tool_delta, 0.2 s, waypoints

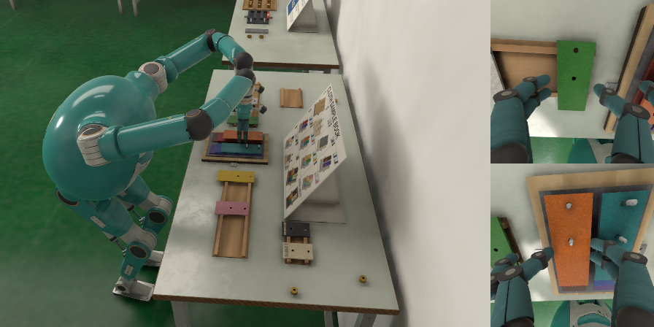R 2 917 1280, -2 100 0, -7 0 -100, 53, tips 0 -36 145, 12 34 146, -12 34 146. L 0 922 1425, 0 100 0, -6 0 -100, 65, tips 0 42 145, 12 -41 147, -12 -40 147. Base. Camera 1813, 1 64 77, 100 -1 0

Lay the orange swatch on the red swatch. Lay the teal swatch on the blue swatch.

R500500500500500500505t500497500i500504500m500504500 L500500500500500500501t500500500i500500500m500500500
